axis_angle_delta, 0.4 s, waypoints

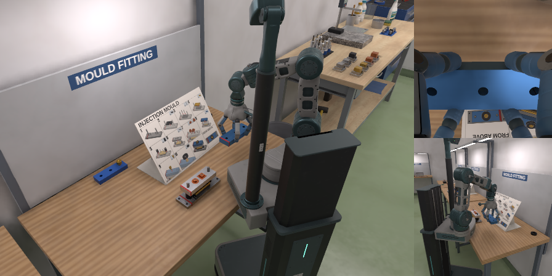R 308 102 989, 1 -1 -100, 25 97 0, 79, tips 0 -48 156, 49 0 157, 0 50 157, -51 0 157. Base. Camera -793 530 1819, 78 -21 -59, -26 -97 -1

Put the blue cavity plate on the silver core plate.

position: -6.9 12.0 0.6; rotation: 0.39 0.10 0.92 1.8; gripper: 6.5; thumb: 0.0 2.8 -1.0; index: -4.2 0.0 -1.7; middle: 0.0 -4.4 -1.8; ring: 4.4 0.0 -1.8
base: 0.0 0.0 0.0
